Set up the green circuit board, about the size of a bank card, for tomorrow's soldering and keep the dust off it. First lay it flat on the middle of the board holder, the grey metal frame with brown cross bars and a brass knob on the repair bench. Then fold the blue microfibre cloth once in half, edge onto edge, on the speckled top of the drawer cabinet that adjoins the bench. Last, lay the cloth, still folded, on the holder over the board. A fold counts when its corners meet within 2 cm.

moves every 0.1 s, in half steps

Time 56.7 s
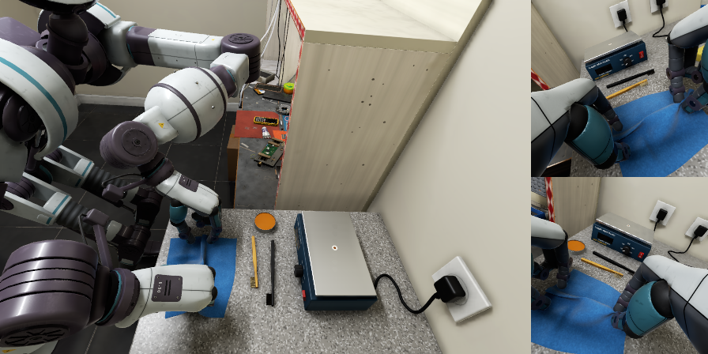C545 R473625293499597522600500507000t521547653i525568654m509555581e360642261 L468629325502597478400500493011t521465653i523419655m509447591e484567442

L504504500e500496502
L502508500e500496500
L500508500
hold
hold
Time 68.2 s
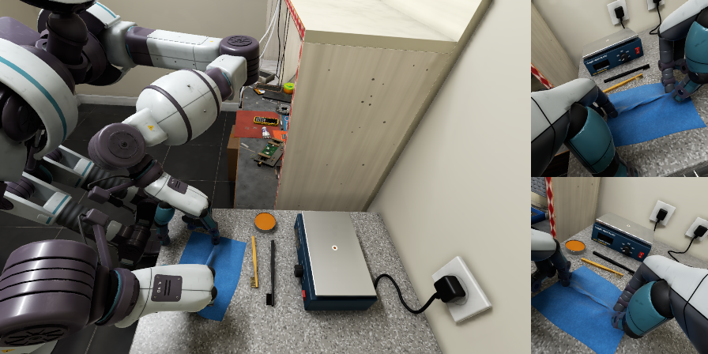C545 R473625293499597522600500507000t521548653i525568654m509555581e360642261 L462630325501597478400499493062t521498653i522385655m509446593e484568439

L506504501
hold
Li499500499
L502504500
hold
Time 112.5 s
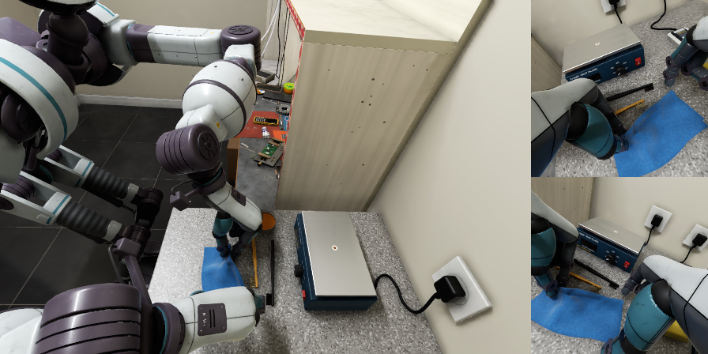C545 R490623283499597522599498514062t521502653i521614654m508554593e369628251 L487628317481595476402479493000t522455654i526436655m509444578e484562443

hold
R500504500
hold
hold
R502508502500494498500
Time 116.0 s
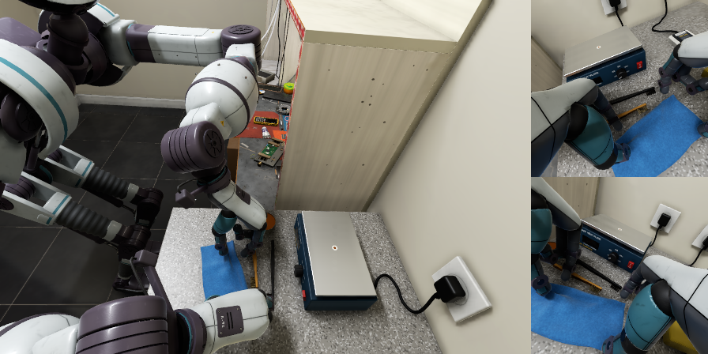C545 R495627285499597523598497519052t521507653i522605655m509554593e371629252 L489626317481595476402479494013t521466653i523418655m509446593e484562444

R500462500500500500500t500509500i500495500 L500468502e498476500
R500472502t501512500i500491500 L500474502
R502486502500500502500t500512500i500490500 L500486500500500498500
R504496502t500510500i500489500 L502494500502500496500
R504498502498500504500t500509500i501489500 L500498500502500496500
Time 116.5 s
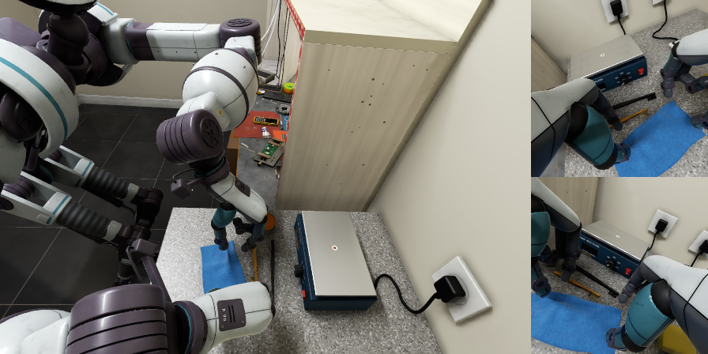C545 R495622285498597523598498519029t521524653i522591655m509554593e373625249 L489622317483596477402481493013t521466653i523418655m509446593e484558444

Rt500509500i501489500 L500498500500500496500
R502496502500500502500t500509500i501495500 L500498502500500496500
R502498504500500502500t500503500i500495500 L500498502500500496500
R504498504498500504500t500504500i500497500 L500498500502500496500
Rt500503499i500496499 L500500500502500496500
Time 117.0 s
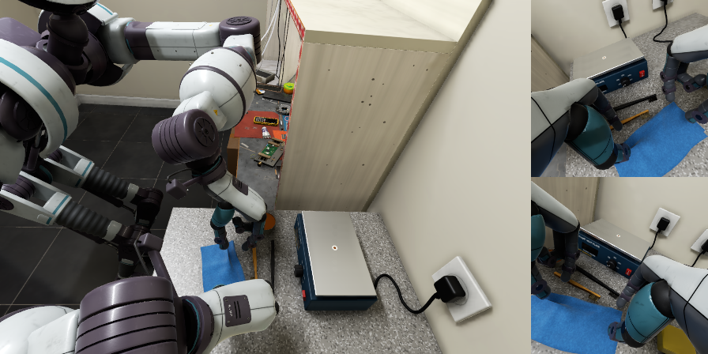C545 R496622286495597522598501519015t521533653i523582655m509554593e375621248 L489621318487596477401485493013t521466653i523418655m509446593e484557444

R504498502500500502500t500500499i500499500 L498500500500500496500
R504498502500500502500t500499500 L498500502500500496500
R504496504498500504500t501505499i501495499m500500499 L500498502500500496500
R502498504t501511498i502489497m500499496 L500500502502500496500
R502498502500500502500t500500501i500502500m500500499 L500500500502500496500
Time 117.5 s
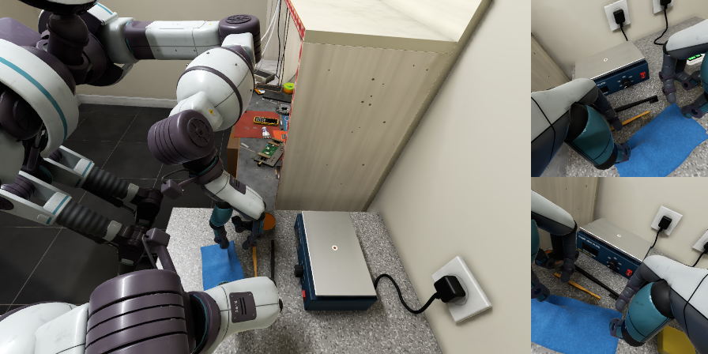C545 R497621286492597521598504519004t522540652i524574653m509554590e376618246 L489621318490597477401488493013t521466653i523418655m509446593e484556443

R502498502500500502500t499497501m500500502 L498500500500500496500
R504498502500500504500 L500500500500500496500e500504500
R504498504e510490497 L500500502500500496500e502516500
R504498504498500502500e510494497 L500500502502500496500e502524500
R502500504498500502500 L500502502502500496500e502524498
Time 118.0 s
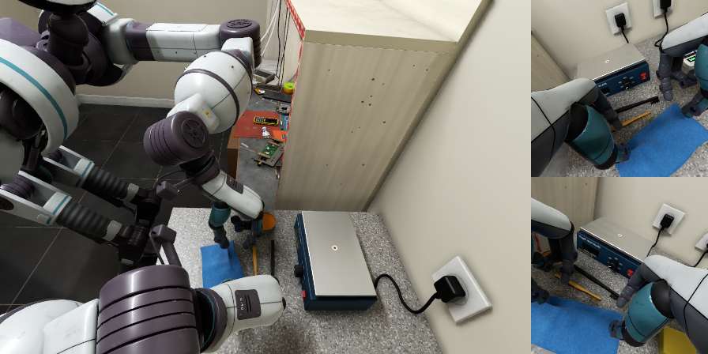C545 R498620287490597521598506519012t521535653i523582655m509554593e378616246 L489621318494597477401492493013t521466653i523418655m509446593e484559443

R502496500500500502500 L500498500e500510498
hold
hold
hold
R500508504500494498500 L496506502500492498500
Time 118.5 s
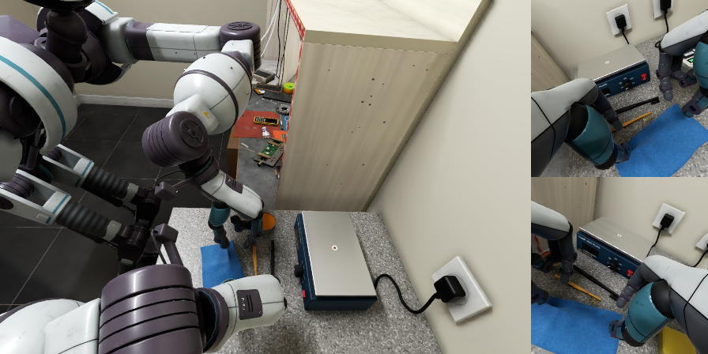C545 R498620287489597521598507519012t521535653i523582655m509554593e378614246 L489621318495597477401493493013t521466653i523418655m509446593e484560443

R501514506502488496500 L491510505500484496500
R499520508501484494500 L483516506501476494500
R499522508501482492500 L480518504501470492500
R499520506503482494500 L482518504501470494500
R500516504504486496500 L486516504503476494500e492502465
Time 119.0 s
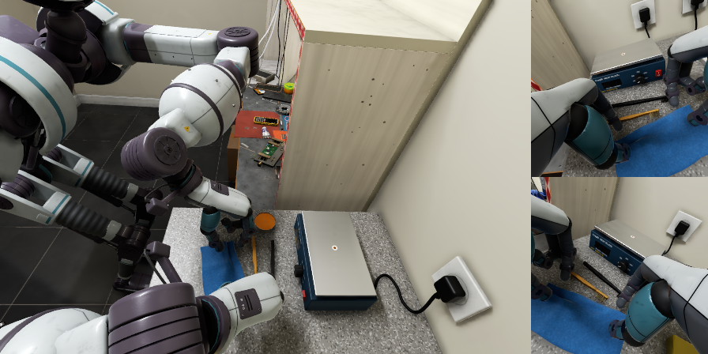C545 R498625289491597521594501534012t521535653i523582655m509554593e378619248 L486625320505597477405498470013t521466653i523418655m509446593e483562437

R502516504 L492518505504484496500e493498473
R500518504 L492518503502492498500
R500520502 L496520502500496500500
R500520500 L498522502
R500512500 L500516500
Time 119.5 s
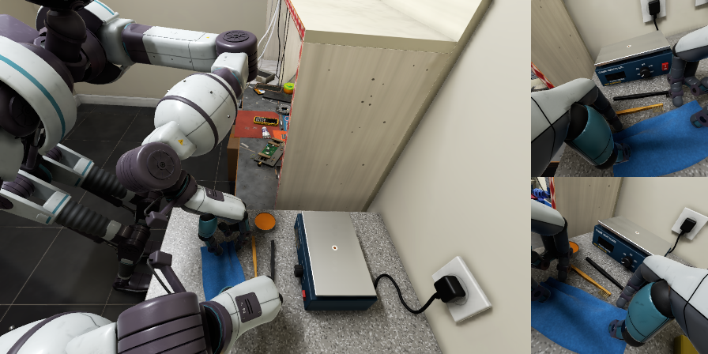C545 R498630290492597521594500535012t522535653i523582655m509554593e377622249 L485630321508597479407499464013t522465653i523418655m509446593e482564433

L500506500
R500504500
hold
Rt500501500i500499500 Lt500499500i500501500
Rt500504500i500496500 Lt499496500i500504500
hold
Ri500496500 Lt500496500i501505500
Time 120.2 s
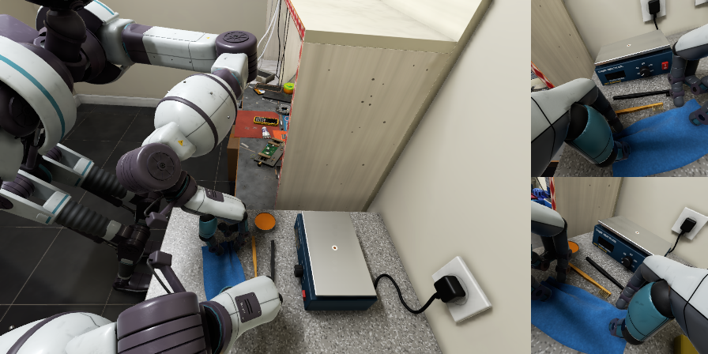C545 R498630290491597521594501535008t522538653i523578655m509554593e377622249 L484630321507597479407499465008t522462653i523422655m509446593e482564433

Rt500503500i501496500 Lt500496500i501505500
Rt499503500i500496500 Lt500496500
Rt499503500i500496500 Lt499496500i500505500
Rt499503500i500496500 Lt499496500i500504500
Rt500504500i501495500 Lt499495500i500505500
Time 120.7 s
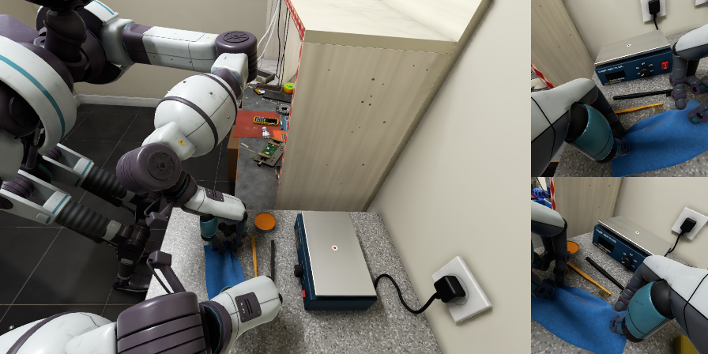C545 R498630290491597521594501535001t522542653i524573655m509554593e377622249 L484630321508597479407499465000t522456653i524429655m509446593e482564433

Ri501495500 Lt500495500i501505500
Rt499504500i500495500 Lt500495500i501505500
Rt499504500i500495500 Lt500495500i501506500
Rt499505500i500495500 Lt500494500i501506499
Rt499505500i501494499 Lt500493499i501506498
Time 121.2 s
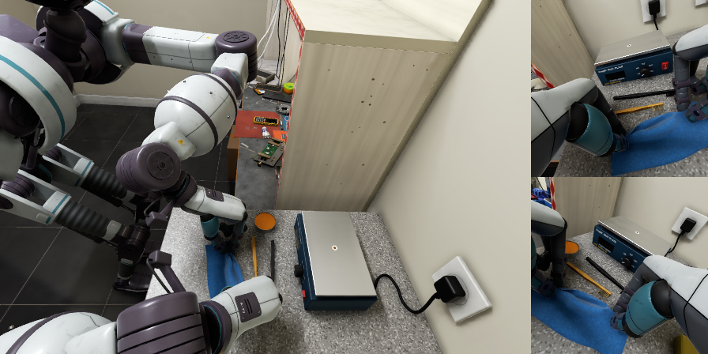C545 R498630290491597521594501535000t522546654i525567656m509554593e377622249 L484630321508597478407499465000t522452655i525433656m509446593e482564433

Rt499506500i501494499 Lt500494498i500504499
Rt500504499 Lt500490496i501509497m500500498
Rt500508497i502490497m500500498 Lt501486495i502514495m500501496
Rt500513495i502486495m500499496 Lt501485495i502515495
Rt500515495i502484495 Lm500500496
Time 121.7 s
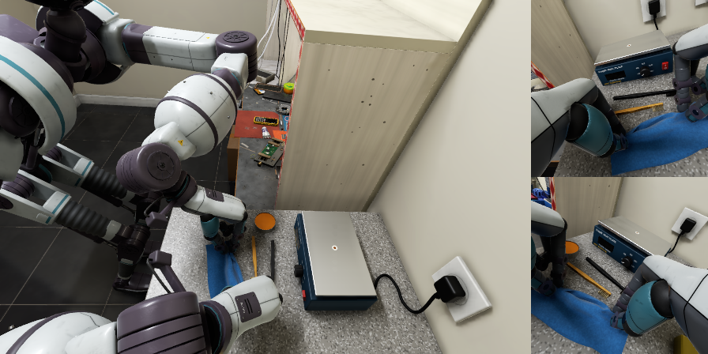C545 R498630290491597521594501535000t522546654i525565655m509554590e377622249 L484630321508597479407499465000t521452654i525433656m509447589e482564433

Rm500500496 Lt501485495m500500496
Rt501515495m500500496 Lm500500496
Rm500500496 Lm500500496
Rm500500496 Lm500500496
Rm500500496 Lm500500496
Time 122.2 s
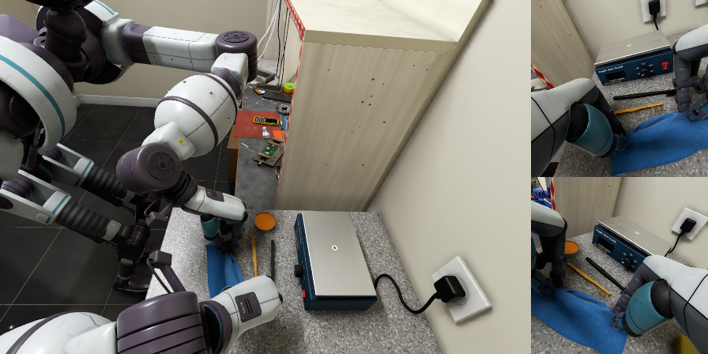C545 R498630290491597521594501535000t522546654i525565655m509554584e377622249 L485630321508597479407500464000t521452654i525434656m509447583e482564433

Rm500500496 Lm500500497
Rm500500497 Lm500499498
Rm500501497 Lm500499498
Lm500498498
Rm500502499
Rm500501499
R500504500
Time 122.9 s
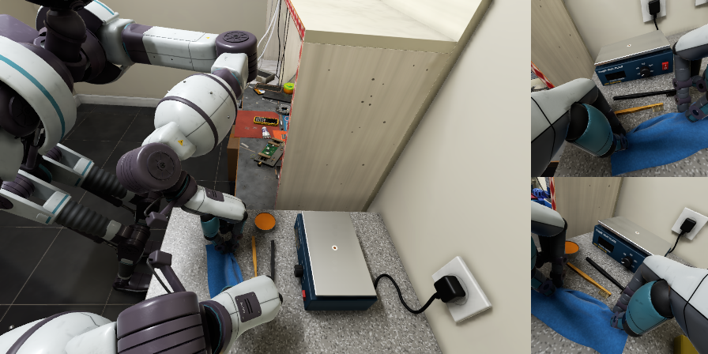C545 R498630290491597521594501535000t522546654i525565655m509556579e377622249 L485630321508597479407500464000t521452654i525434656m509444579e482564433

R500494500 L500492498
R500484500 L500482498
R500476500 L500476500
R500476500 L500476500
R500484500 L500484500
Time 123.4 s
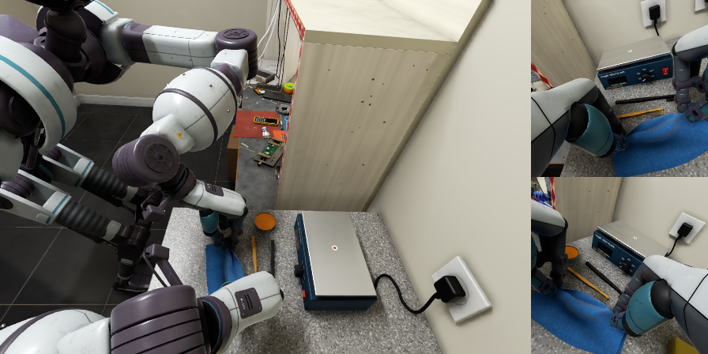C545 R498625290492597521594500535000t522546654i525565655m509556578e378620248 L485625321508597479407500465000t521452654i525434656m509444579e482562433

hold
hold
hold
hold
hold
hold
L500500500
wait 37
R496484500498500502500 L498484500498500504500
R494468501497500506500 L494468501497500508500
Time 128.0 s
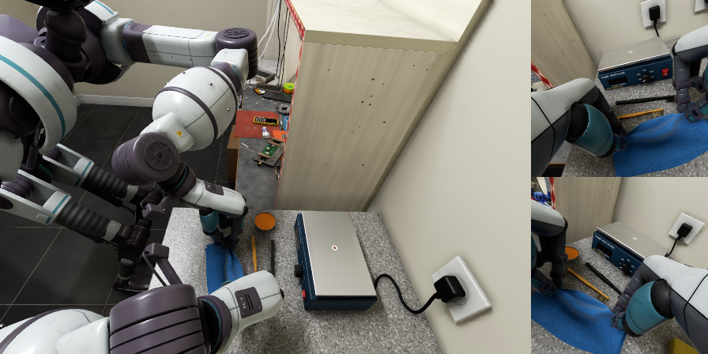C545 R497624290491597521594501535000t522546654i525565655m509556578e378618248 L484624320507597478407498465000t521452654i525434656m509444579e482562434

R492456503495500509500 L492458503497500508500
R492456503497500510500 L490456503497500508500e501470512
R490452503497500510500 L490452503497500508500e497442512
R488450501497500510500e509468487 L488446501497500510500e493428511
R488446503497500508500e510442485 L488444501497500508500e489426511
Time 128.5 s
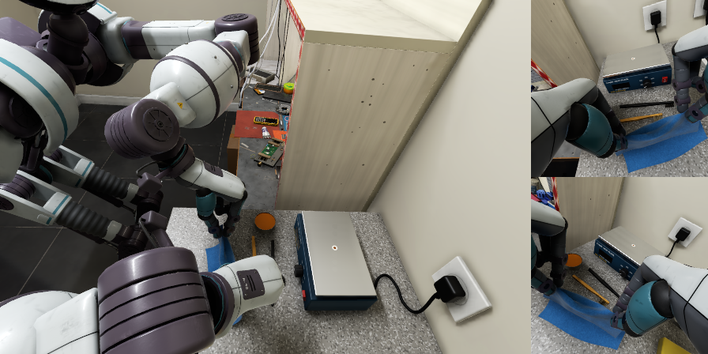C545 R495612290483597518593510535000t522546654i525565655m509556578e383606243 L482612321499597475407490465000t521452654i525434656m509444579e482552437

R491456505497500508500 L489454505497500508500e493454509
R496472500 L494472505e497478508
R500490500
hold
hold
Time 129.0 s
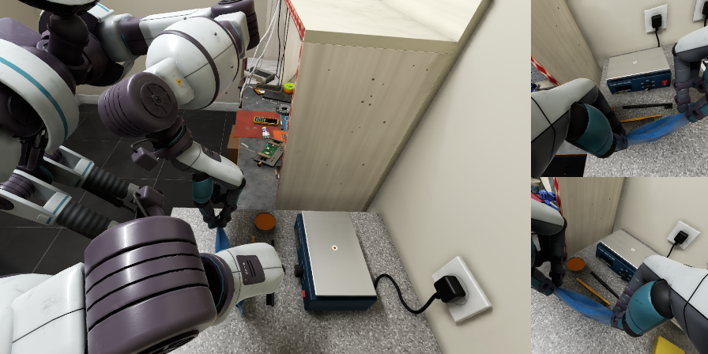C545 R493606290479597516593514535000t522546654i525565655m509556578e383598241 L480606322496596474407486465000t521452654i525434656m509444579e481545438

hold
hold
hold
hold
hold
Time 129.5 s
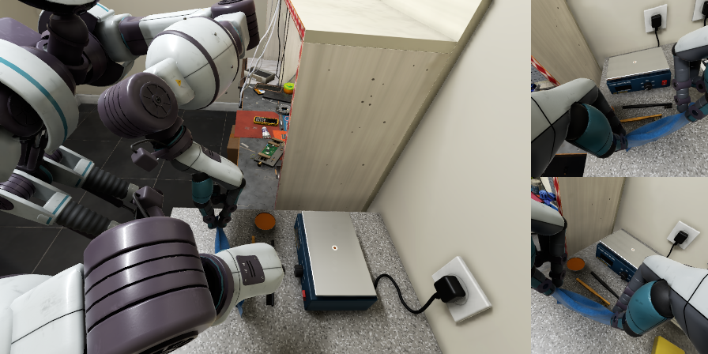C545 R493606290479597516593514535000t522546654i525565655m509556578e383598241 L480606322495596474407486465000t521452654i525434656m509444579e481545438

hold
hold
hold
hold
hold
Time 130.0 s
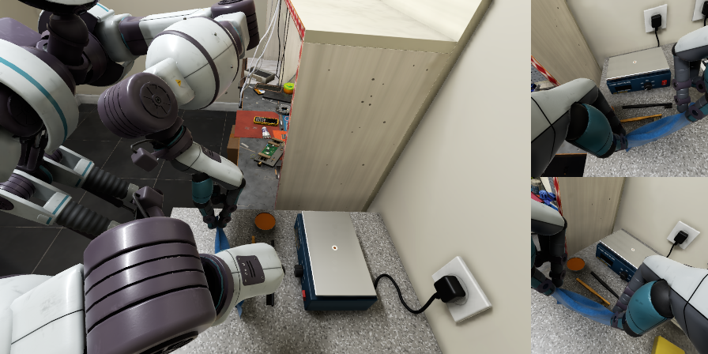C545 R493606290479597516593514535000t522546654i525565655m509556578e383598241 L480606322495596474407486465000t521452654i525434656m509444579e481545438

hold
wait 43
R502508500 L502508498
R504518498 L504518498
R504524498 L506522497
R506522497 L506522497
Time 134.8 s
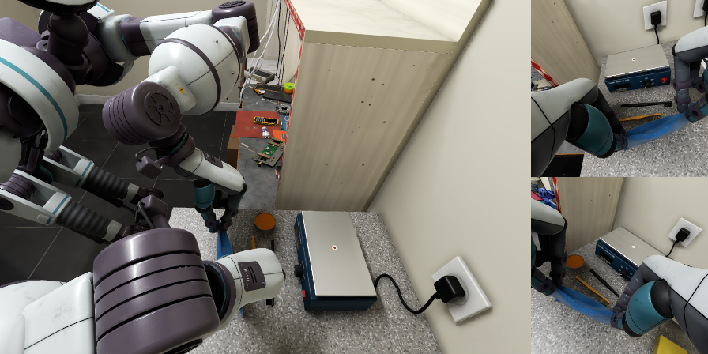C545 R494609290479596516593514535000t522546654i525565655m509556578e383600241 L481609321495597474407486465000t521452654i525434656m509444579e481547438

R506520497 L506520497
R504520498 L504520498
R504522498 L506522497
R504520498 L506522497
R504512498
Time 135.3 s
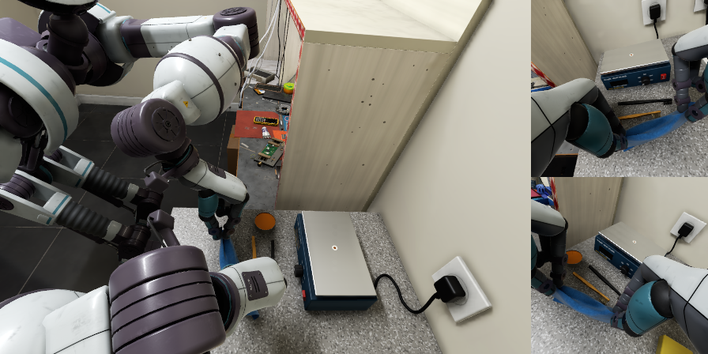C545 R495614289479596516593514535000t522546654i525565655m509556578e383603242 L482615320495597474407486465000t521452654i525434656m509444579e482551437

hold
R500500500
R498500500 L498500500
hold
hold
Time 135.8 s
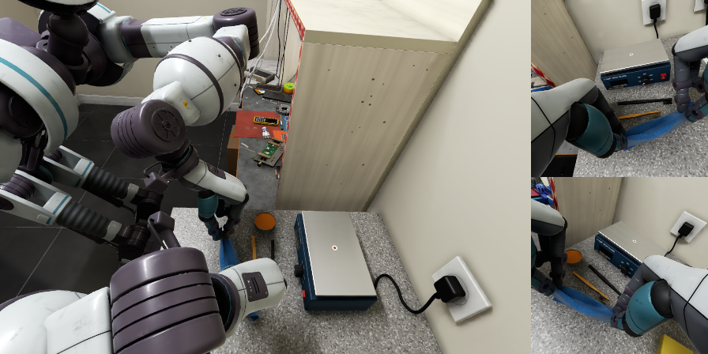C545 R495615289479597516593514535000t522546654i525565655m509556578e383603242 L482615320495596474407486465000t521452654i525434656m509444579e482551437

hold
R500496500 L500496500
R498482500 L500482500
R498468500 L498468500e496478502
R496460500 L496458500e494470501
R494458501 L494458501e494472501
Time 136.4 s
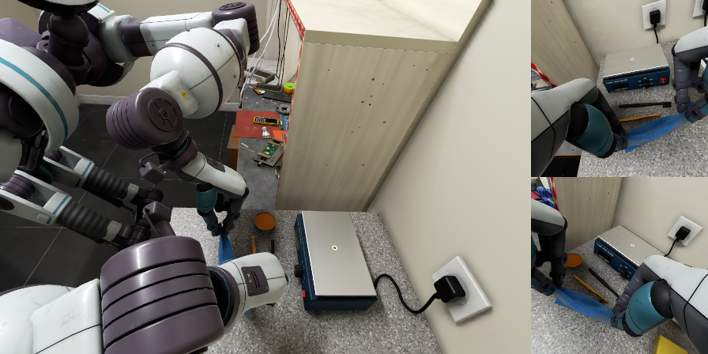C545 R495609289479597516593514535000t522546654i525565655m509556578e383600241 L482609320495596474407486465000t521452654i525434656m509444579e481547437

R488462499 L486462498e490458497
R477468494 L477470494500500502500e485446494
R463482492500498502500 L465482490e487460487
R456492489 L454490487500500502500e490480483
R454500487498500504500 L450498487498500504500
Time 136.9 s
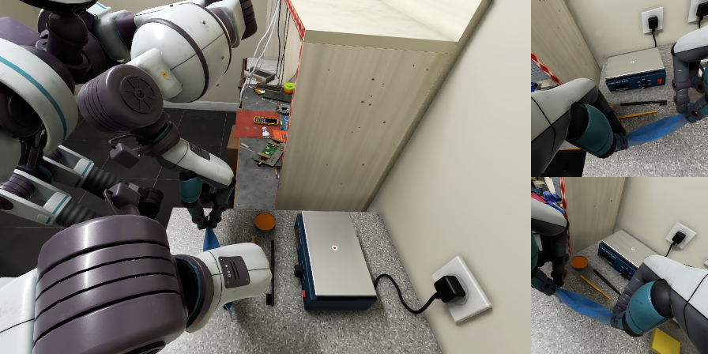C545 R487602288479597516593514535000t522546654i525565655m509556578e382603242 L474603319495596474408485465000t521452654i525434656m509444579e478538435

R452500485 L452500487
R455498489498500504500 L455500489e488478479
R459498490498500504500 L458498488500500502500e486472479
R473498493 L475498493
R492502497 L492502497
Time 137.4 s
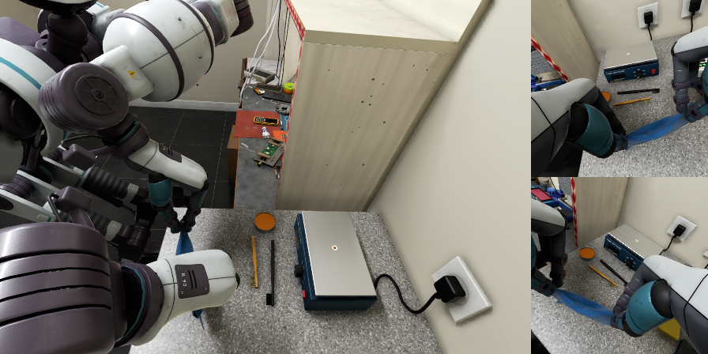C545 R477602285478596515593516534000t522546654i525565655m509556578e378613245 L463602316493596473408484465000t521452654i525434656m509444579e476534430

R504512500 L504512502
R508520501500498502500 L508520501
R506524499500498502500 L506524499
R506524497 L506524497
R508524499500498500500 L506524497500498500500
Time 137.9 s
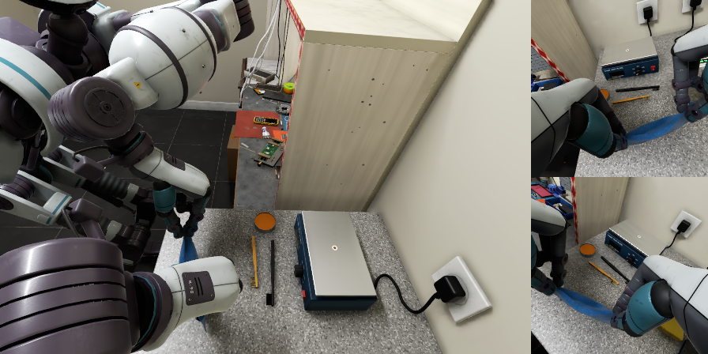C545 R478607285476596515592518535000t522546654i525565655m509556578e377614245 L465607316492596473408483465000t521452654i525434656m509444579e477537429

R510524501500496500500 L506524499500496500500
R512522503500494500500 L506522499500494500500
R512518503500494498500 L504518500500492500500
R512514503500492498500 L502514498500490500500
R512514503500490500500 L502514498500490500500
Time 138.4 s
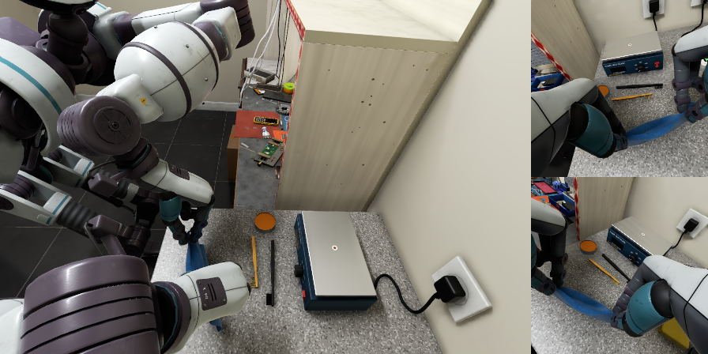C545 R481612285476596514590517540000t522546654i525565655m509556578e378614245 L466612315494596473410483459000t521452654i525434656m509444579e477540428

R512514503500490500500 L502514498500490500500
R512514503500492500500 L504514500500492500500e497500492
R508508503 L502508500
R504502502500498498500 L500502500500498500500
hold
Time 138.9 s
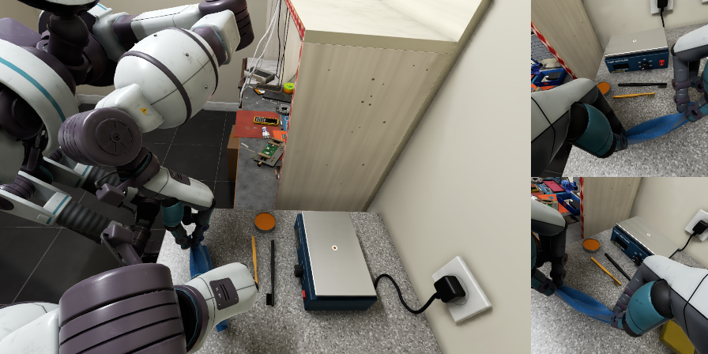C545 R483615286475596512587517545000t522546654i525565655m509556578e379612244 L467615315495596473413483454000t521452654i525434656m509444579e476541426

hold
hold
hold
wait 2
R500502500 L500502500
R504508502500498502500 L502508500500498500500
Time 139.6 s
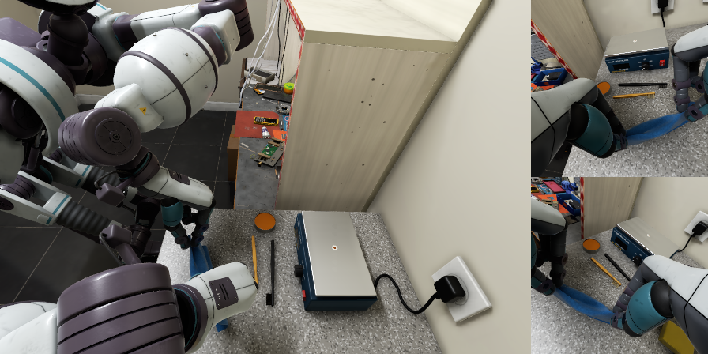C545 R483615286475596512587517545000t522546654i525565655m509556578e379613245 L466615315495596473413483454000t521452654i525434656m509444579e476541426

R508516503500494502500 L506516501500494500500
R515520504500496500500 L515522504
R519522506 L521524506500500500500e511532509
R523520508e502498500 L525522507e518552516
R527520507e512494499 L527522509e514544517
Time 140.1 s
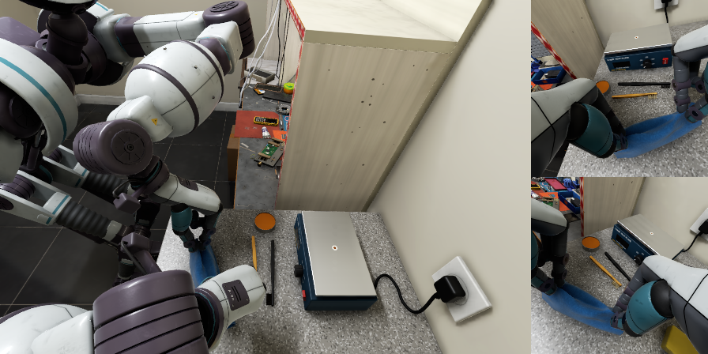C545 R487619287474596511586517548000t522546654i525565655m509556578e381611244 L470620316496596472414483453000t521452654i525434656m509444579e478548427

R527522507500502500500 L527522507
R525520505 L523520506500502500500
R523518506 L523518506
R521518506 L521516508e507526511
R513512505 L515510506e507530509
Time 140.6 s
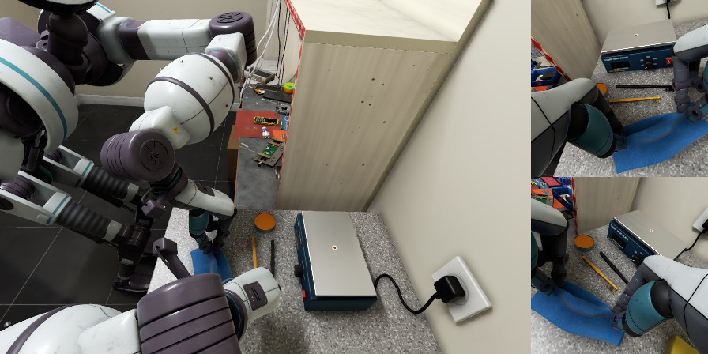C545 R494625289474596511586518547000t522546654i525565655m509556578e385609244 L477625318495596473413483453000t521452654i525434656m509444579e480554430

Le505518508
R500500500
L498500498500500498500
hold
hold
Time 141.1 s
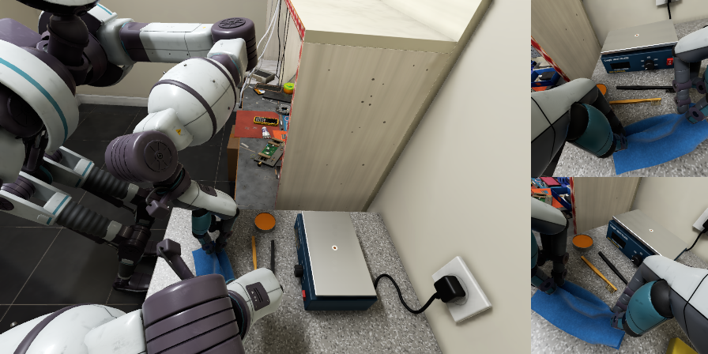C545 R494625289474596512587517547000t522546654i525565655m509556578e385610244 L478626318496596472413483453000t521452654i525434656m509444579e481556431

hold
hold
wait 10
L496504498t502481494i503517494m500500501
L494508497t503472489i505527488
L493510495t504465485i507534484
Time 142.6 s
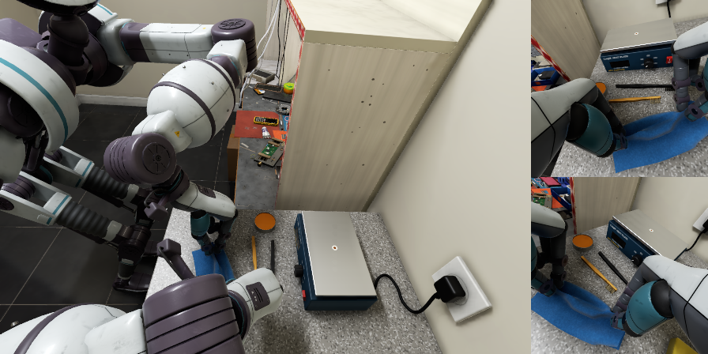C545 R494625289474596512587517547000t522546654i525565655m509556578e385610244 L477627318496596472413483453000t521451654i525434656m509444579e481556430

L496510496t504465484
L496510496i507534483
L496508498i507534484
L496504498t503476490i504523490m500501503
Lt501497497i500501498m500501508
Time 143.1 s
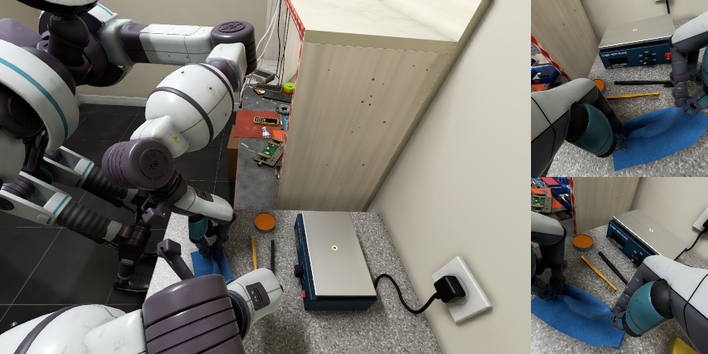C545 R494625289474596512587517547000t522546654i525565655m509556578e385610244 L476628317496596472413483453000t521451654i526434656m509445581e481558429

Lt500512499i497486499m500502510
Lt500515500i496482500m500501509
Lt501516501i498485500m500500506
Lt500506501i499495500
Lt500501500i500501500
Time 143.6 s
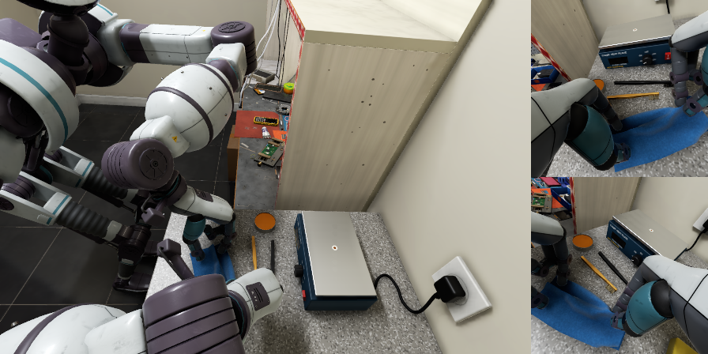C545 R494625289474596512587517547000t522546654i525565655m509556578e385610244 L476628317496596472413483453014t521466653i523418655m509446593e481558429

hold
L498500498
L496500498
L494500499
L494500499
L494500499
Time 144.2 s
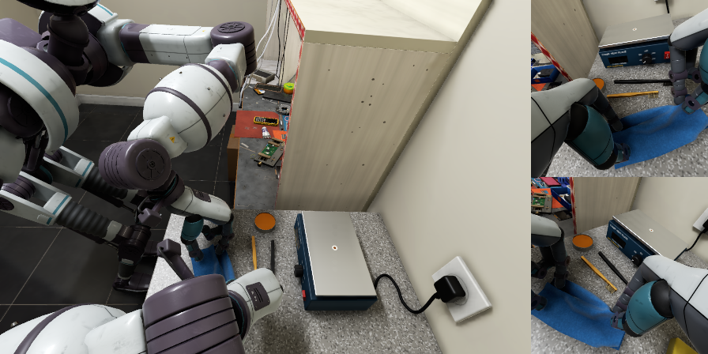C545 R494625289474596512587517547000t522546654i525565655m509556578e385610244 L474628317496596472413483453013t521465653i523418655m509446593e481558429

L494498499
L496484498
L498468498e498480502
L502462502e496470502
L506464503e499478508
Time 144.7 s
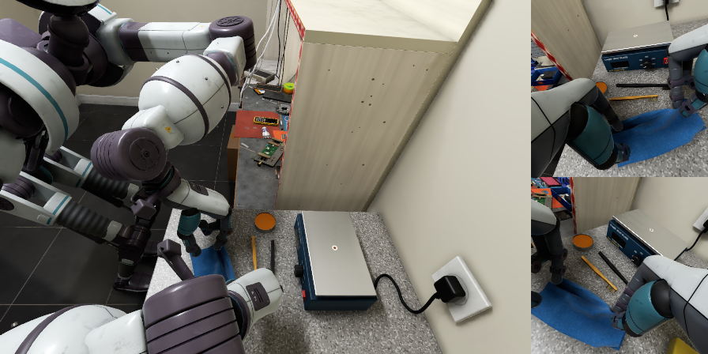C545 R494625289474596512587517547000t522546654i525565655m509556578e385610244 L474622317496596472413483453013t521465653i523418655m509446593e480554429

L513472505502504496500e499478506
L515488508503506494500
L519492510503504492500
L519494510501504492500
L513498507
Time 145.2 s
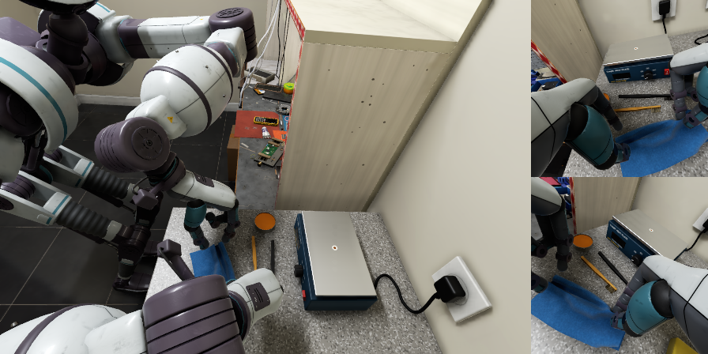C545 R494625289474596512587517547000t522546654i525565655m509556578e385610244 L478619319501597474411489457013t521465653i523418655m509446593e480550431

hold
L500500500500500498500
hold
hold
L506508499502500498500t500499500i500503500
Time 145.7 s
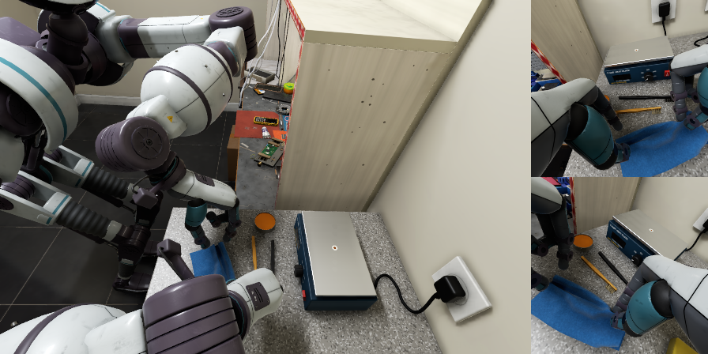C545 R494625289474596512587517547000t522546654i525565655m509556578e385610244 L479619319502596474410490457013t521465653i523419655m509446593e480550432

L512516497504500496500t500495500i501505500
L514520496503500494500e501512490
L514518496503500492500t500501500e501522492
Re500500500 L512518499503500492500t500496499i501506498m500500499e503528492
L510520499t500499500i500501500m499500500e504532496
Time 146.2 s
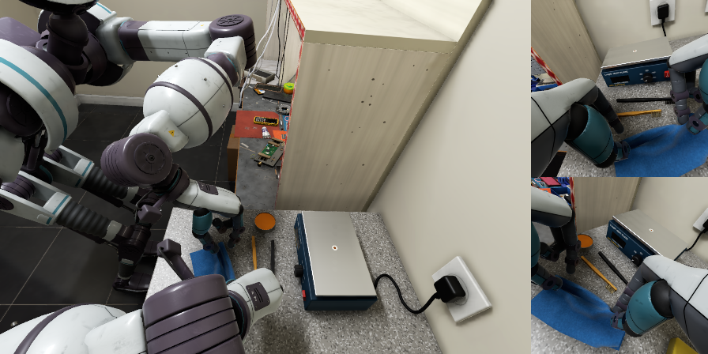C545 R494625289474596512587517547000t522546654i525565655m509556578e385610244 L482624318507597477410497457004t522461653i524426654m509446592e480554429

L506520499502500496500i500502500
L504518500t500495499i500505499m500500498
L500516500t500499500i500499500m500499500e502520498
L498518500m500500501e502530498
L500520500t500502501e502534498
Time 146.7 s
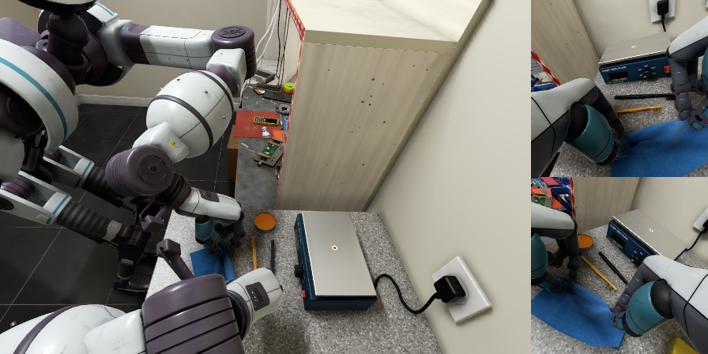C545 R494625289475596512587517547000t522546654i525565655m509556578e385610244 L483628318509597477410498457003t521459653i524425655m508446593e481560429

L500518500e502532498
L498514500e502526498
Le500508498
L500502500502500498500
Lt500501500
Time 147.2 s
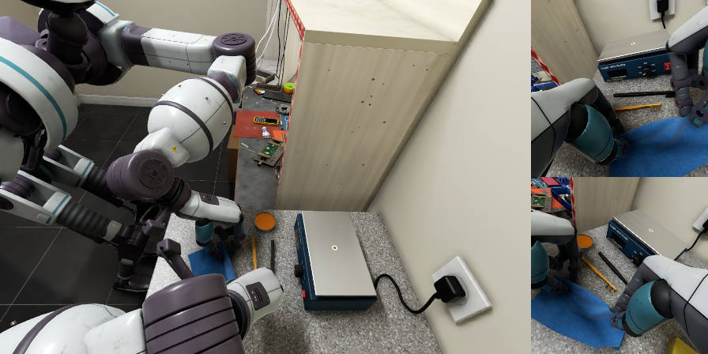C545 R494625289474596512587517547000t522546654i525565655m509556578e385609244 L483630318509597478410499457004t522459653i524425655m508446593e481564429

L500502500500500500500t500498500i500501500
Lt499495500i500504500
L502502500
Lt499495500i500504500
Lt499495500i500504500
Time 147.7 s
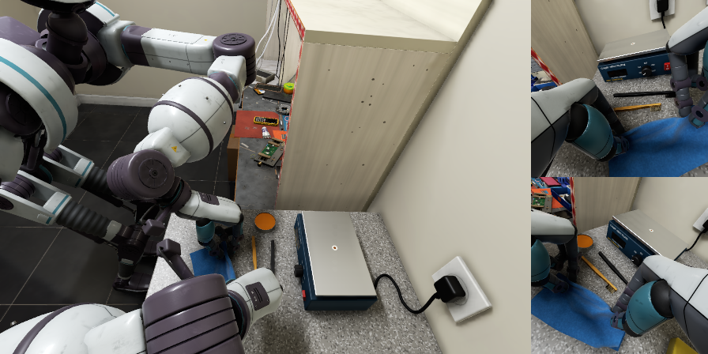C545 R494625289474596512587517547000t522546654i525565655m509556578e385610244 L483630318509597478410498457000t522455654i524428655m508446593e481565429

Lt500495500i501505500
Lt500496500i501506500
Lt500499499
Lt500492498i501509498m500500499
Lt500488496i501510496m500500496
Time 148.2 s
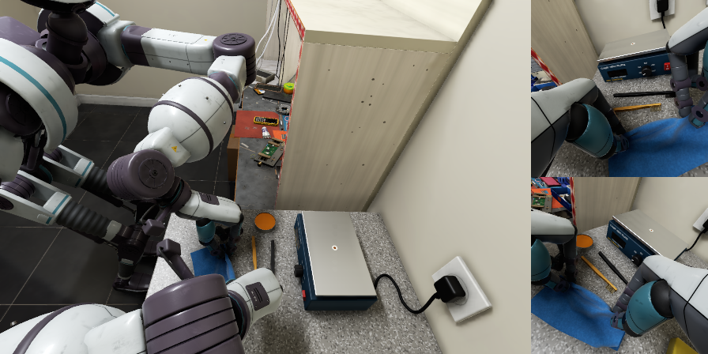C545 R494625289474596512587517547000t522546654i525565655m509556578e385610244 L483630318509597478410498457000t522453654i525433656m508446592e481565429

Lt501484495i502513495
Lm500500496
Lm501500496
Lm501500496
Lm500500496
